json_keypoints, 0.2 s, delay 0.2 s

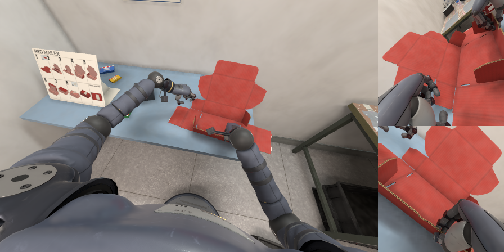R 470 -87 855, 5 1 -100, 100 -3 5, 0, tips 15 36 124, 20 49 124, 5 49 124, -11 47 118, -28 49 109. L 632 157 887, 17 -15 -97, -41 89 -21, 19, tips 17 -23 107, 17 -70 108, 6 -44 74, -10 -40 66, -22 -39 60. Base. Camera 118 18 1406, 56 14 -82, 24 -97 0
{"right": {"points": [464.4, -87.4, 975.1, 460.5, -86.3, 854.7, 480.4, -87.0, 855.7], "thumb": [15.2, 36.4, 123.7], "index": [20.4, 48.8, 123.6], "middle": [4.5, 49.0, 123.9], "ring": [-11.3, 46.8, 118.1], "little": [-27.9, 49.2, 108.9]}, "left": {"points": [611.5, 175.4, 1003.5, 624.3, 174.1, 882.6, 640.2, 139.8, 890.9], "thumb": [16.7, -23.2, 106.8], "index": [16.9, -70.2, 108.0], "middle": [6.0, -43.6, 74.4], "ring": [-10.1, -40.2, 66.4], "little": [-21.6, -39.2, 59.6]}, "base": [0.0, 0.0, 0.000]}

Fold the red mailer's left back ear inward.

{"right": {"points": [465.8, -87.4, 969.0, 460.5, -86.9, 848.7, 480.5, -87.5, 849.5], "thumb": [21.0, 68.2, 108.7], "index": [19.2, 30.8, 113.9], "middle": [4.3, 43.9, 121.1], "ring": [-11.1, 45.4, 117.3], "little": [-27.9, 49.1, 108.8]}, "left": {"points": [648.8, 187.4, 988.5, 663.7, 189.9, 867.9, 680.9, 156.3, 875.5], "thumb": [17.0, -23.1, 107.0], "index": [17.3, -70.6, 107.7], "middle": [6.0, -43.6, 74.5], "ring": [-10.1, -40.2, 66.6], "little": [-21.0, -39.3, 58.8]}, "base": [0.0, -0.1, 0.000]}
